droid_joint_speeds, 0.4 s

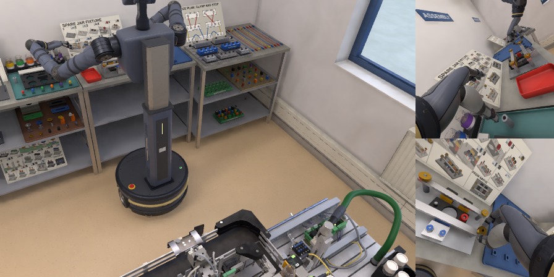R joints 99 28 -120 126 -135 78 -64, 455 -78 102, 0 0 -100, 100 -10 0, 10, tips 15 30 125, 15 65 125, 6 45 63, -10 43 56, -22 42 51. L joints 39 39 -6 63 101 -92 -76, 581 329 143, 15 -48 -86, -25 83 -50, 96, tips 15 12 123, 21 -106 124, 4 -106 125, -13 -107 122, -28 -104 102. Torso joints 733. Base. Camera -1597 701 1247, 61 -45 -65, -53 -84 8

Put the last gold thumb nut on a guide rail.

[-0.03, 0.00, -0.02, 0.00, -0.04, -0.01, 0.01, 1.00, 0.000, 0.000, 0.000, 0.000, 0.000, 0.000, 0.000, 0.000, 0.000, 0.000, 0.000, 0.000, 0.000, 0.000, 0.000, 0.00, 0.00, 0.00, 0.01, 0.00, 0.00, 0.00, 0.00, 0.000, 0.000, 0.000, 0.000, 0.000, 0.000, 0.000, 0.000, 0.000, 0.000, 0.000, 0.000, 0.000, 0.000, 0.000, 0.000, 0.000, 0.000, 0.000]
